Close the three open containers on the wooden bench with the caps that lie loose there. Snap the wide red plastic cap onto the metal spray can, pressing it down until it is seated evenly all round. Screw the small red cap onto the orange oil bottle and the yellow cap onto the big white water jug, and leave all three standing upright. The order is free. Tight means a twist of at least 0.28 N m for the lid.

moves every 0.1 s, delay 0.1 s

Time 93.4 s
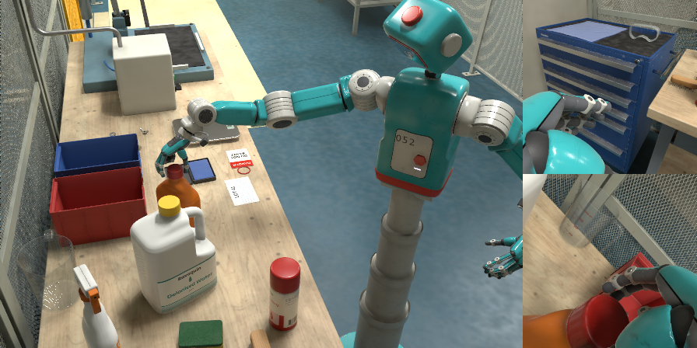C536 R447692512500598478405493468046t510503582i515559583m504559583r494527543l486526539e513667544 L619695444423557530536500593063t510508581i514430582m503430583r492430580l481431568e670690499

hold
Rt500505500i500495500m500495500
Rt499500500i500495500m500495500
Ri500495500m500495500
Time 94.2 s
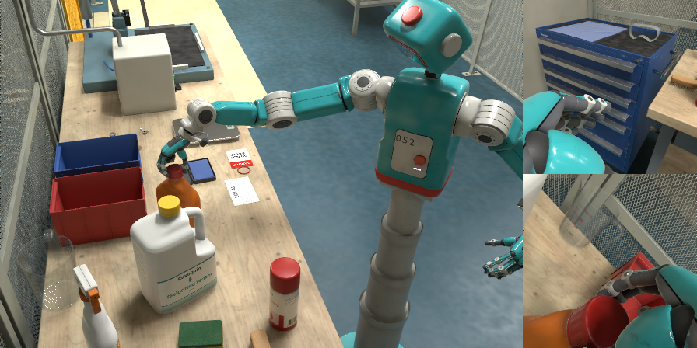C536 R447692512501598478405493469036t510504582i515548583m504551583r494527543l486526539e513667544 L619695444423557530536500593063t510508581i514430582m503430583r492430580l481431568e670690499

Rt500510499i500497499m500494498
Rt501516499i499494499m500492498r500500498l501500498
Rt501519498i499491498m500490497
Rt501521497i499490498m500489497
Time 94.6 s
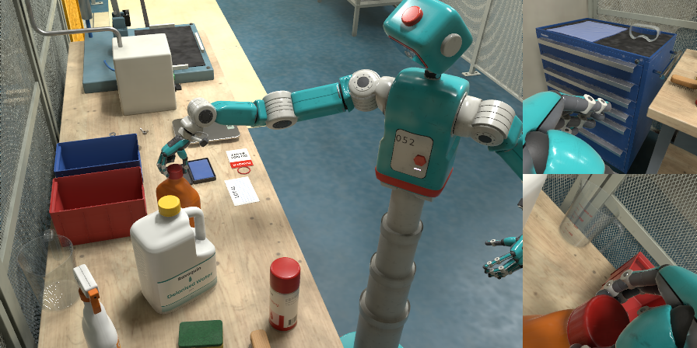C536 R447692512501598478405494469033t511506582i515547583m504550583r494527542l486526538e513667544 L619695444423557530536500593063t510508581i514430582m503430583r492430580l481431568e670690499

Ri499490497r500500498l500500498
Rt500523495i499488497m499487496
Rr500500498
Rt500524495r500500498l500500498
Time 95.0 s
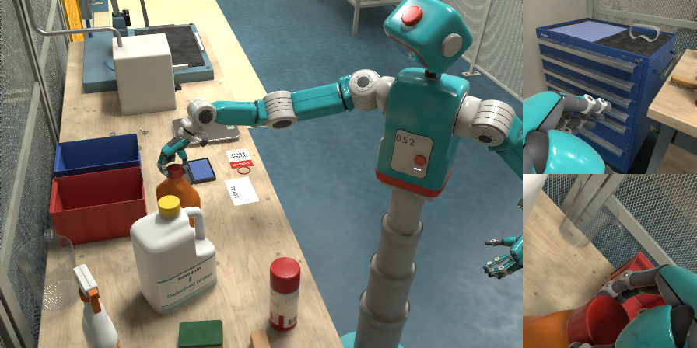C536 R447692512501598478405494469031t511507582i516546583m504549583r494527540l486526536e513667544 L619695444423557530536500593063t510508581i514430582m503430583r492430580l481431568e670690499

Rt500525495m500487496
Rt501525494r500500498
Rt501526493i498488496m500486495l500501499
Rr500501499
Rt500527493i498487496
R501499502l500501500
Rt501528493m500485495
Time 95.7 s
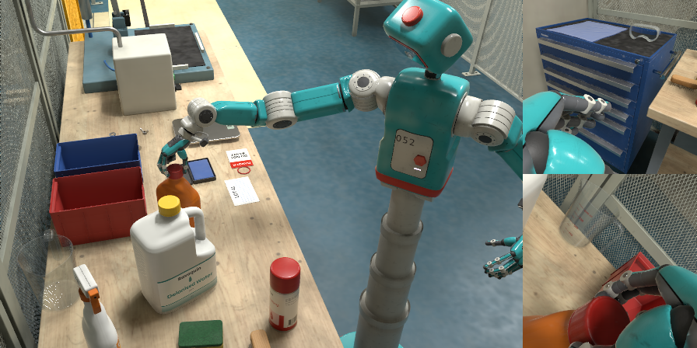C536 R447692512501598478405494469031t511507582i515546583m504549583r494527537l486527534e513666544 L619695444423557530536500593063t510508581i514430582m503430583r492430580l481431568e670690499

Rt501529492r500501499
hold
Ri499486495
Rt501530491m499485494
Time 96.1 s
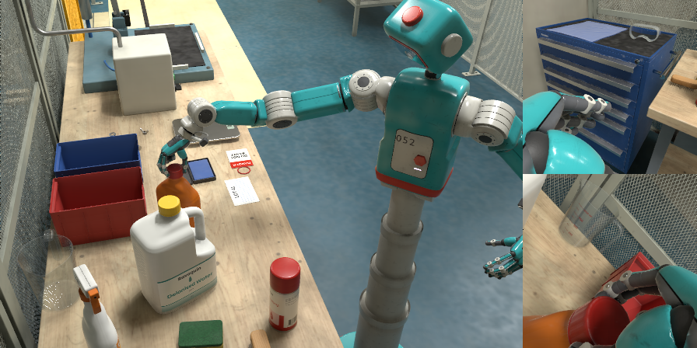C536 R447692512500598478405494469031t511507582i515546583m504549583r494528537l485528534e513666544 L619695444423557530536500593063t510508581i514430582m503430583r492430580l481431568e670690499

R501500502500504500500t501531490m499484494
R501500502500512500500t501532490i498486495
R502500502500520500500
R502500502500527500500
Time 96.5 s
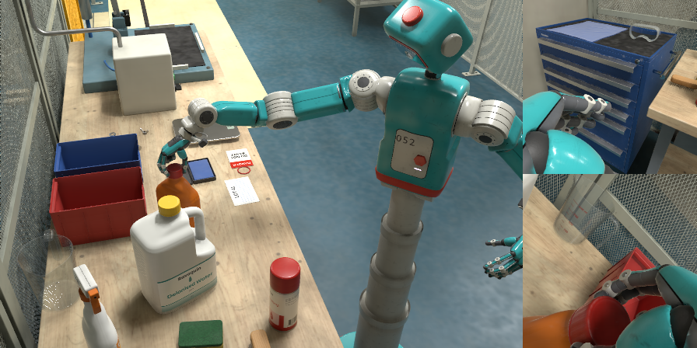C536 R447692512498598479402494480030t509507582i516545582m504549583r494528537l485528534e513668545 L619695444423557530536500593063t510508581i514430582m503430583r492430580l481431568e670690499

R502500502500530500500
R502500501500531500500
R502500501500531500500t505531491m500482493
R502500501500532500500
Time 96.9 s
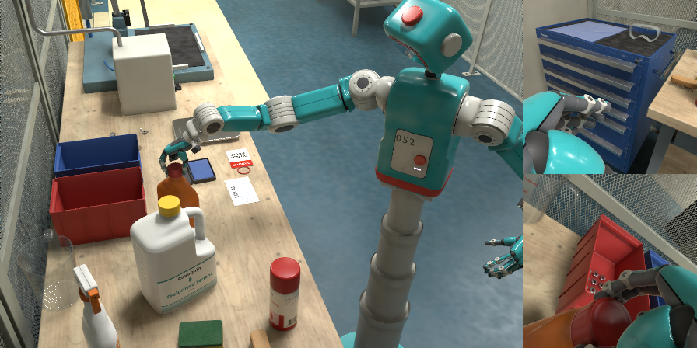C536 R447692513489598481403494523030t507507582i516545582m504550583r494528537l485528534e514669541 L619695444423557530536500593063t510508581i514430582m503430583r492430580l481431568e670690499

R503500501500529500500
R503500501500524500500t507531490
R503500501500516500500
hold
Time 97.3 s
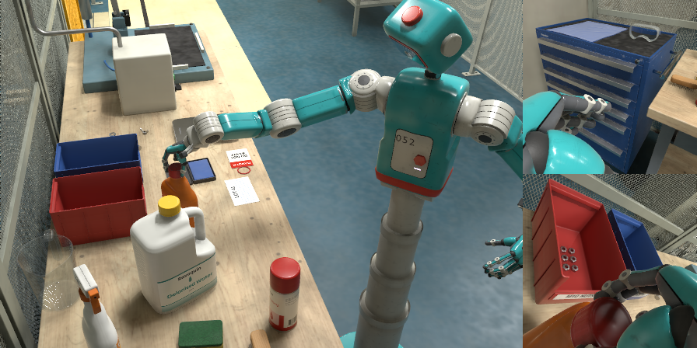C536 R447692513483598487419494558030t508507582i517545582m505550583r494528537l485528534e514666533 L619695444423557530536500593063t510508581i514430582m503430583r492430580l481431568e670690499

hold
hold
R501499501t503516497i498493498m499491497
R501499501500499500500t499500500i500499500m500499500
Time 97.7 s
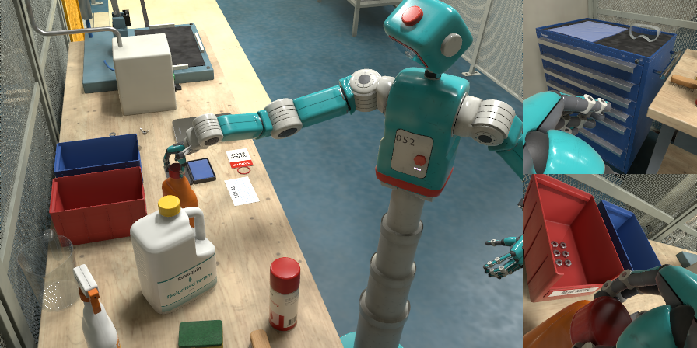C536 R447692513483598487421494561030t509508582i517545582m505550583r494528537l485528534e514666532 L619695444423557530536500593063t510508581i514430582m503430583r492430580l481431568e670690499

R501500501500493500500t500498500i500502500m500502500
R502500502500486500500t500497500i501504500m500504500
R503499502500478500500t501493500i500512500m500510500r500500501l500500501
R503498503500473501500t501494500m500508500r500499504l500500502e499507526
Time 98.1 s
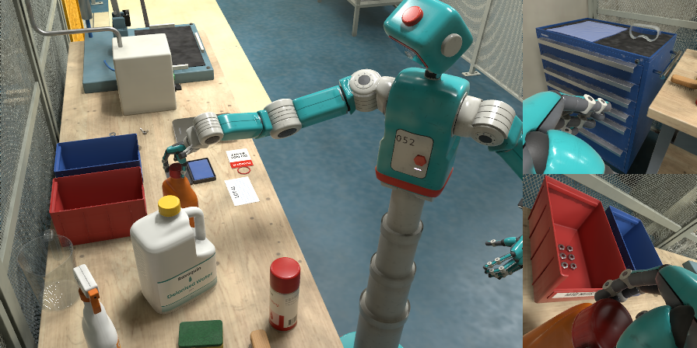C536 R447692513485598485413494549037t509504582i517548582m505552583r494528537l485528534e514669538 L619695444423557530536500593063t510508581i514430582m503430583r492430580l481431568e670690499

R503499503500471501500t501498500i499508500r500499503l500499502
R503499503500472500500t501502500r500499504l501498504
R502498502499476500500t500503500m499500499r500499503
R502498501499481500500r500499503
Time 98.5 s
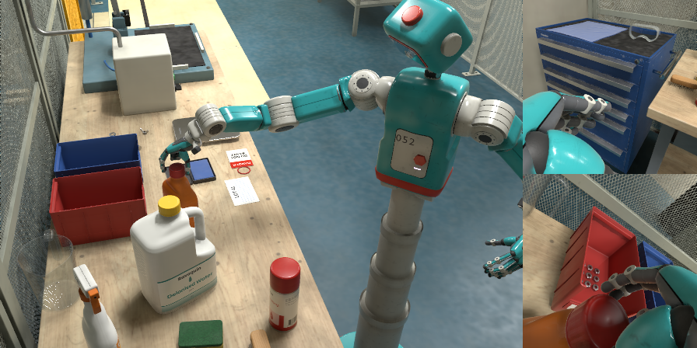C536 R448692514492598481401494510048t510501582i516558583m505559583r494527541l486526537e514670547 L619695444423557530536500593063t510508581i514430582m503430583r492430580l481431568e670690499

R502499501500489500500t500502500l500500501
R502499501l500500501
hold
hold
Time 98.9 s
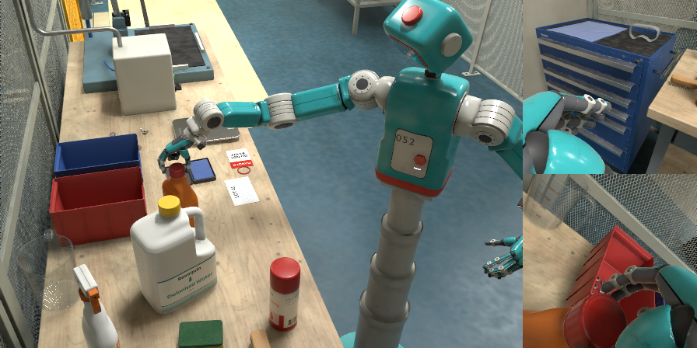C536 R448692514495598479400494496046t510503582i516558583m504559582r494526543l486526539e514669548 L619695444423557530536500593063t510508581i514430582m503430583r492430580l481431568e670690499

R503500501t500506500i500495500m500495500
R505500501
Ri500495500m500495500
Rt500505500i500495500m500495500
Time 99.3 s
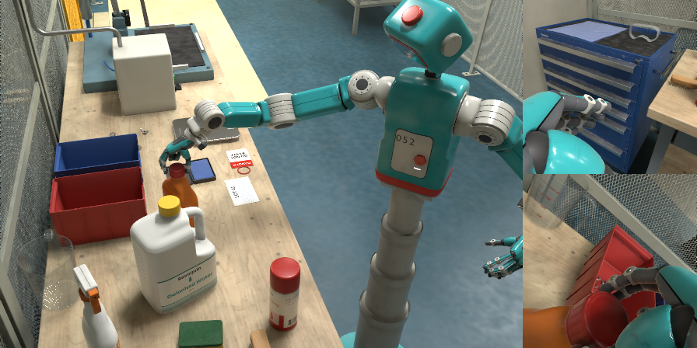C536 R448692514495598479400494496037t510507582i516554583m504555582r494526543l486526539e514670549 L619695444423557530536500593063t510508581i514430582m503430583r492430580l481431568e670690499

Rt500500501i500495500m500495500
Rt500501500i500499500m501500500
Rt501513498i499495499m500495499
Rt502526493i499490498m500491497r500500498l500500498
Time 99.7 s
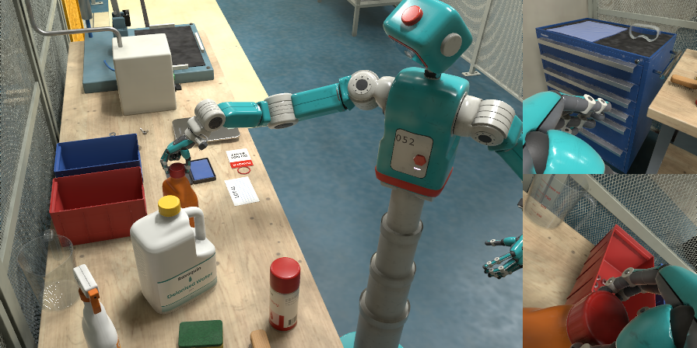C536 R448692514495598479400494496035t510508582i516552583m504554583r494526543l486526539e514670549 L619695444423557530536500593063t510508581i514430582m503430583r492430580l481431568e670690499

Rt503532489i498485497m499485496
Rt503530490l501500498
R501499501500501500500t503530489i498483496m500483495r500500498l501500498
R501499501500507500500
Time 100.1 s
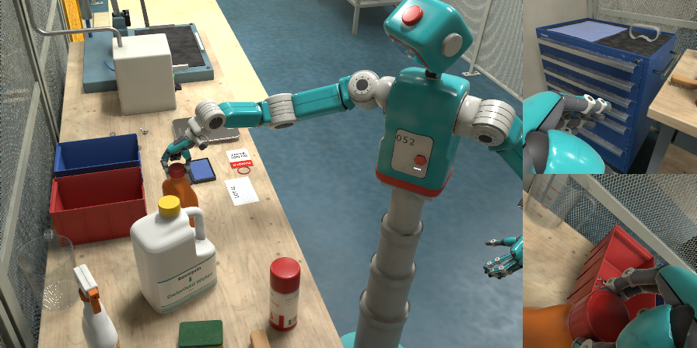C536 R449692514495598479400494497032t510510582i516551583m504553583r494526541l487526537e514670548 L619695444423557530536500593063t510508581i514430582m503430583r492430580l481431568e670690499

R502500501500515501500m500484495r500500498
R502500501500522501500i498484496l500500498
R502500501500527500500
R502500500500529500500
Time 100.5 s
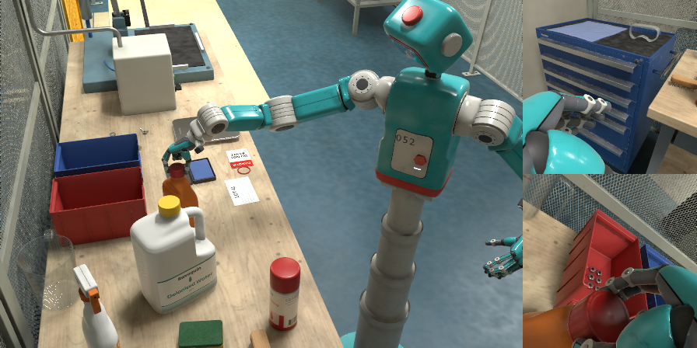C536 R449692514489598482404493526032t510510582i516551583m504553583r494526539l486526535e514671545 L619695444423557530536500593063t510508581i514430582m503430583r492430580l481431568e670690499

R503500500500529500500r499501499l500501499
R503500500500525500500
R502500500500519500500
R502500500500511500500
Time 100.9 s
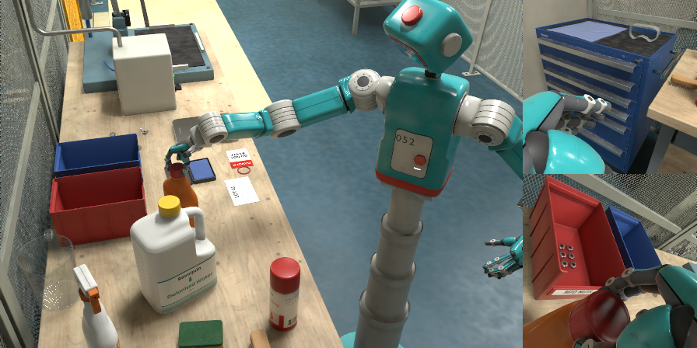C536 R449692514483598487419494559032t509510582i516551583m504553583r493527538l486527534e514669536 L619695444423557530536500593063t510508581i514430582m503430583r492430580l481431568e670690499

hold
R502500501
hold
hold
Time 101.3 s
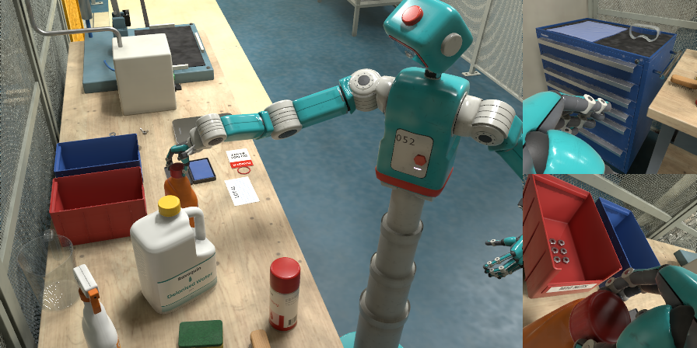C536 R449692514483598488421494561032t509510582i516551583m504553583r493527538l486527534e515668535 L619695444423557530536500593063t510508581i514430582m503430583r492430580l481431568e670690499

R501496501
R501493502
R501487502t506530489r500501499l500501500
R502480502
